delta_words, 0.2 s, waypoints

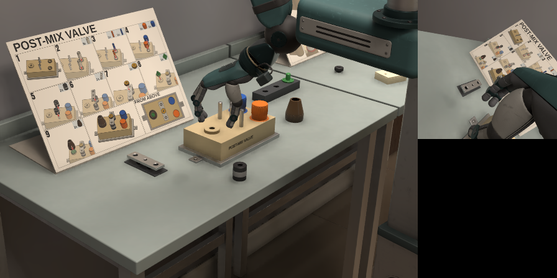R 24 593 1335, -7 99 7, -94 -9 32, 45, tips 15 17 124, 21 77 125, 4 77 125. Base. Camera 731, 1 43 90, 100 -1 0

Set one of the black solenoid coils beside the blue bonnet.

R right 9 down 6 away 3 tipnear 4 cw 8 tipleft 4 open 1t500500500i500500500m500499500
